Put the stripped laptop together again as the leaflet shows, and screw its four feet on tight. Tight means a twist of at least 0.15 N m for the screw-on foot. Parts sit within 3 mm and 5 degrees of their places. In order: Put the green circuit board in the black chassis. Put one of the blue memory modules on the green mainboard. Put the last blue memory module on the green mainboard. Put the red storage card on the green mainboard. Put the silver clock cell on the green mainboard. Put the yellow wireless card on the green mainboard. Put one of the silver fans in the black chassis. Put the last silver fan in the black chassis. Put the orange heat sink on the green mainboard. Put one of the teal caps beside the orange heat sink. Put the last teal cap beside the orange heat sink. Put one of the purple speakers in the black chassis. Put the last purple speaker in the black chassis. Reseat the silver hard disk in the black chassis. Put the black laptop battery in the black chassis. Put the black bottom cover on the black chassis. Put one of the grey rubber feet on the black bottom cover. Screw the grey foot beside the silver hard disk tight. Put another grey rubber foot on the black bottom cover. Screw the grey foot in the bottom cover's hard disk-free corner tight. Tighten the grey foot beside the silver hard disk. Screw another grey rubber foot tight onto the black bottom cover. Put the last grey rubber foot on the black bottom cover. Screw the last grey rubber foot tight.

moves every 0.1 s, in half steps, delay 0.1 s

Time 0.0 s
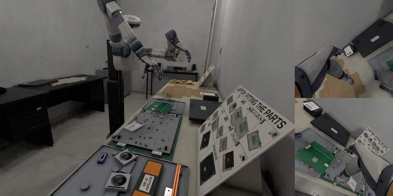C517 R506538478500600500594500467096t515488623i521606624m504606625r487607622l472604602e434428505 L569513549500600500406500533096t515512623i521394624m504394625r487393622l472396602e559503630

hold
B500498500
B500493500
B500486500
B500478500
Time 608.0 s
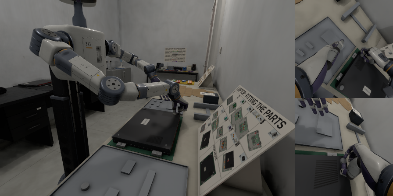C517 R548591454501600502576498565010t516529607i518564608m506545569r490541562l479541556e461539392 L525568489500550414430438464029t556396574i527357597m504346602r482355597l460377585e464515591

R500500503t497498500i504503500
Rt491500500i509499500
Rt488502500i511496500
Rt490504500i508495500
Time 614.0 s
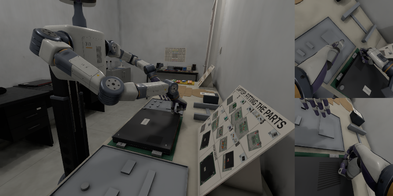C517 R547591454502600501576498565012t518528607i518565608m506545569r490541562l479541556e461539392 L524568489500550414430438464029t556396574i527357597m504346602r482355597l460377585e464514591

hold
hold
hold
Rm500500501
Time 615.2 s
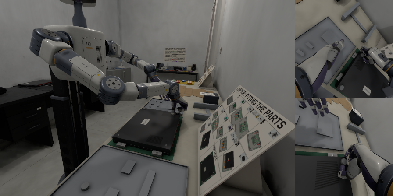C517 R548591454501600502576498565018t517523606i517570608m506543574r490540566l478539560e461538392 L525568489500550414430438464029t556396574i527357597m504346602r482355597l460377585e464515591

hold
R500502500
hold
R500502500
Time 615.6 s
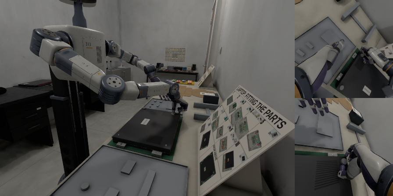C517 R548592454501600502576498565018t517523606i517570608m506543574r490540566l478539560e461538391 L525568489500550414430438464029t556396574i527357597m504346602r482355597l460377585e464515591

R500502500
R500502500
hold
R500502500
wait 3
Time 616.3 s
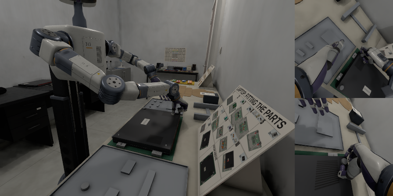C517 R548592454501600502576498565018t517523606i517570608m506543574r490540566l478539560e461538391 L525568489500550414430438464029t556396574i527357597m504346602r482355597l460377585e464515591

hold
R500498500
R499496502
R500494500
hold
R500496500
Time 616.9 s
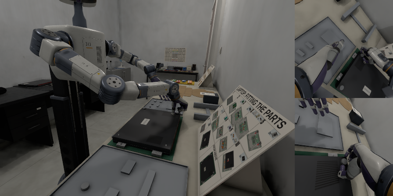C517 R548591454501600502576498565018t516523606i517570608m506543574r490540566l478539560e462538391 L525568489500550414430438464029t556396574i527357597m504346602r482355597l460377585e464515591

hold
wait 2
Rt501505500i500495500
hold
Ri501495500
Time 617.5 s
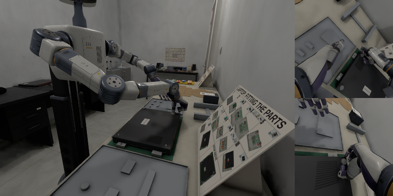C517 R548591454501600502576498565015t517526606i517568608m506543574r490540566l478539560e462538391 L525568489500550414430438464029t556396574i527357597m504346602r482355597l460377585e464515591

Rt500502500i500495500
Ri501495500
Rt500497500i501495500
Rt500499499i500499499
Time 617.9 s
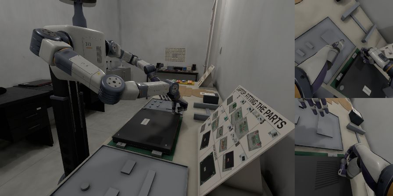C517 R548591454502600502576498565011t517527606i518562609m506543574r490540566l478539560e462538391 L525568489500550414430438464029t556396574i527357597m504346602r482355597l460377585e464515591

Rt500502499i500497498m500500499r500500499l500500499
Rt501506498i501494497m500500497r500500497l501500497
Rt500507498i501493497
Rt501507497i502492496m500500497r500500497l501501497
Rm500500497r500500497l501501497
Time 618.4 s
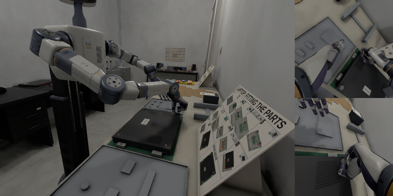C517 R547591454501600502576498565009t517529607i518563609m507543571r490540563l479539557e462538391 L525568489500550414430438464029t556396574i527357597m504346602r482355597l460377585e464515591

Rm500500497r500500497
Ri501491496m500500497r500500497l500500498
R500500500
Rm500500497r500501497l500500498
hold
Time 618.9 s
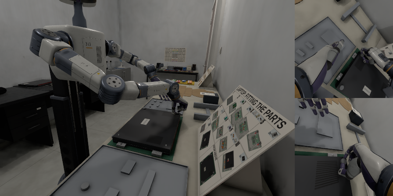C517 R548591454501600502576498565009t518529607i518563609m507543567r490540559l479540554e462538391 L525568489500550414430438464029t556396574i527357597m504346602r482355597l460377585e464515591

Rm500500497l500501498
hold
Rm500501498r499501499
hold
Rm500501499r500501499l500501499
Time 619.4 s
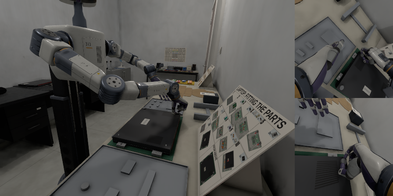C517 R548591454501600502576498565010t518529607i518563609m507545562r490542556l478542551e462538391 L525568489500550414430438464029t556396574i527357597m504346602r482355597l460377585e464515591

hold
hold
Rr499501499
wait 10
R500500500500508500500
R500500500500520500500
R500502500500530500500
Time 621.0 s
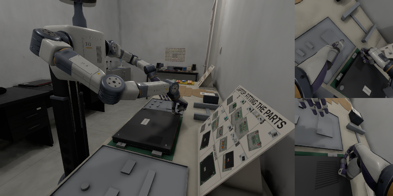C517 R547591454502600502578498562010t517529607i518563609m507545562r490543556l478542551e461538391 L525568489500550414430438464029t556396574i527357597m504346602r482355597l460377585e464515591

R501502498500532500500
R501502498500532500500
R501500498500532500500
R501500498502534501500
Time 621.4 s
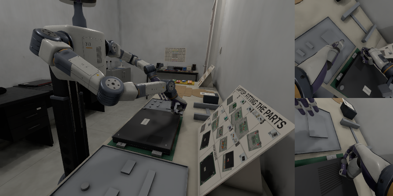C517 R547591455502600501590498543009t517530607i518563609m507545562r490543556l478542551e460540391 L524568489500550414430438464029t556396574i527357597m504346602r482355597l460377585e464515591

R501500496502534501500
R500500497500532500500
R500500497500532500500
R501500498499532502500
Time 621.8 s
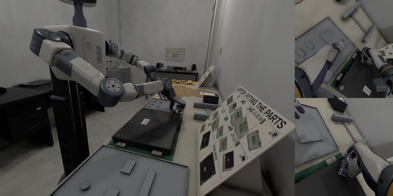C517 R547591455502600502598497521008t517530606i519562609m507545562r490543556l478542551e459543395 L525568489500550414430438464029t556396574i527357597m504346602r482355597l460377585e464515591

R503500497499532502500
R503500497500532500500
R501500498502534501500
R500500497502532501500t500503499
